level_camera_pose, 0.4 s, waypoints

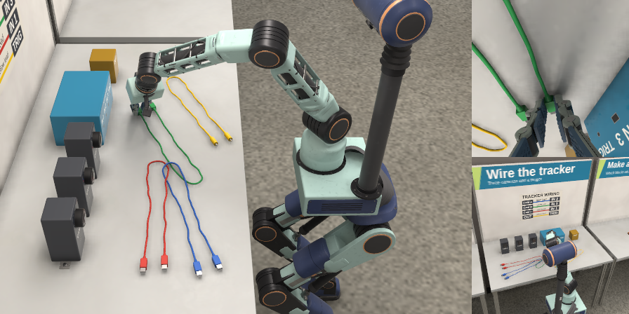R -275 1101 1518, -23 84 49, -91 0 -42, 15. Base. Camera 1988, 1 65 76, 100 -2 0
R431775629477584549409500458015 B500500500

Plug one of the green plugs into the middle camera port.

R436750618467584543420500440000
